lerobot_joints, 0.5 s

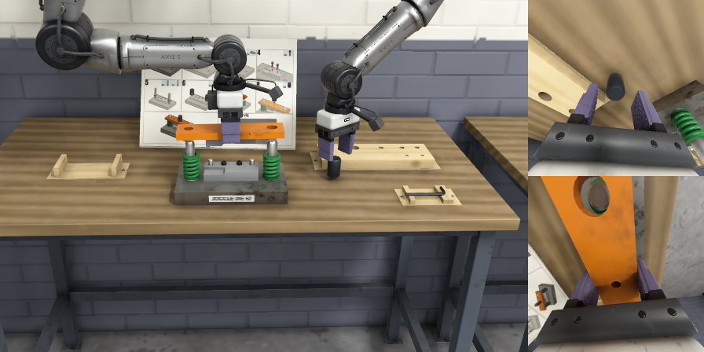R joints -16 13 -77 105 -13 -88 3, 16 30 147, 1 1 -100, 96 -27 1, 56. L joints -7 54 -82 106 0 -52 -74, 34 282 77, 0 0 -100, 36 -93 0, 54. Torso joints 711. Base. Camera 1181 -300 636, -85 30 -44, 32 95 2
{"right_j1.pos": -15.6, "right_j2.pos": 13.2, "right_j3.pos": -76.5, "right_j4.pos": 104.9, "right_j5.pos": -12.5, "right_j6.pos": -87.7, "right_j7.pos": 2.8, "right_grip.pos": 60, "left_j1.pos": -6.8, "left_j2.pos": 54.0, "left_j3.pos": -81.8, "left_j4.pos": 106.4, "left_j5.pos": -0.2, "left_j6.pos": -52.1, "left_j7.pos": -73.8, "left_grip.pos": 57, "t1.pos": 710.7, "forward.pos": 0.0, "left.pos": 0.0, "turn_left.pos": 0.0}

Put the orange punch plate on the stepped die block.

{"right_j1.pos": -14.8, "right_j2.pos": 12.8, "right_j3.pos": -77.2, "right_j4.pos": 104.6, "right_j5.pos": -12.0, "right_j6.pos": -88.7, "right_j7.pos": 3.4, "right_grip.pos": 49, "left_j1.pos": -6.8, "left_j2.pos": 54.0, "left_j3.pos": -81.8, "left_j4.pos": 106.3, "left_j5.pos": -0.2, "left_j6.pos": -52.0, "left_j7.pos": -73.8, "left_grip.pos": 57, "t1.pos": 711.5, "forward.pos": -0.1, "left.pos": -0.1, "turn_left.pos": 0.0}
